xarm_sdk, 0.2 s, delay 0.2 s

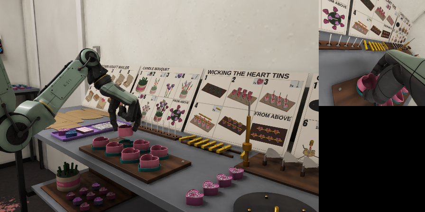R 546 24 76, 0 0 -100, 65 -76 0, 30, tips 19 21 149, 19 88 150, 8 54 76, -13 51 67. Base. Camera -26 -736 329, 68 71 -19, 72 -70 0
arm.set_servo_cartesian([546.0, 23.8, 75.8, -180.0, -0.1, 40.5])
arm.set_gripper_position(224)
arm.move_thumb(18.8, 21.3, 148.7)
arm.move_index(19.4, 87.8, 149.7)
arm.move_middle(7.9, 53.6, 75.9)
arm.move_ring(-13.3, 51.2, 66.9)
base.move(0.0, 0.0, 0.0)

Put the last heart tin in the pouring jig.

arm.set_servo_cartesian([536.5, 9.9, 64.4, -180.0, 0.2, 38.4])
arm.set_gripper_position(114)
arm.move_thumb(20.3, 32.6, 146.8)
arm.move_index(20.5, 78.1, 148.5)
arm.move_middle(7.9, 53.8, 76.4)
arm.move_ring(-13.3, 51.3, 66.9)
base.move(-0.1, 0.0, 0.0)
